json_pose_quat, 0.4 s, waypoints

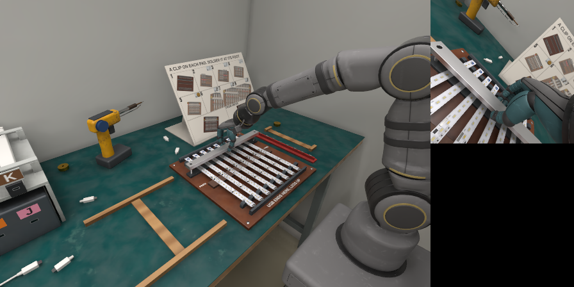R 511 47 42, 1 0 -100, 100 -1 1, 17, tips 13 23 104, 18 52 105, 4 53 105. Base. Camera 61 520 450, 62 -59 -52, -68 -74 2
{"arm": {"position": [0.511, 0.047, 0.042], "rotation": [0.003, 0.709, 0.705, 0.002], "gripper": 0.017, "thumb": [0.013, 0.023, 0.104], "index": [0.018, 0.052, 0.105], "middle": [0.004, 0.053, 0.105]}, "base": [0.000, 0.000, 0.000]}

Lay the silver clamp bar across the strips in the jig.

{"arm": {"position": [0.511, 0.046, 0.029], "gripper": 0.002, "thumb": [0.014, 0.039, 0.100], "index": [0.017, 0.042, 0.101], "middle": [0.003, 0.049, 0.104]}}
